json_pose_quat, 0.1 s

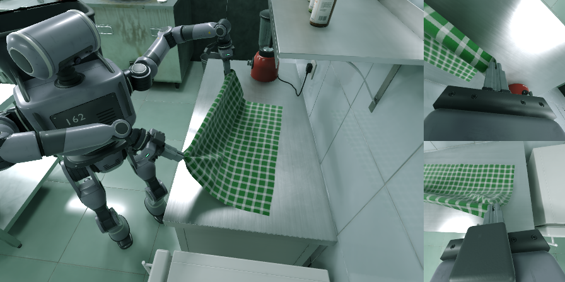R 460 173 1087, 47 63 -62, 80 -60 0, 3. L 133 667 1087, 8 12 -99, -90 43 -2, 2. Camera 939 -52 1704, -55 42 -72, 61 79 -1
{"right": {"position": [0.460, 0.173, 1.087], "rotation": [0.196, -0.804, -0.404, -0.390], "gripper": 0.003}, "left": {"position": [0.133, 0.667, 1.087], "rotation": [0.064, -0.535, 0.842, 0.028], "gripper": 0.002}}

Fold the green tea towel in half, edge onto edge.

{"right": {"position": [0.449, 0.162, 1.135], "rotation": [0.219, -0.784, -0.393, -0.428], "gripper": 0.001}, "left": {"position": [0.128, 0.660, 1.139], "rotation": [0.131, -0.532, 0.835, 0.058], "gripper": 0.000}}
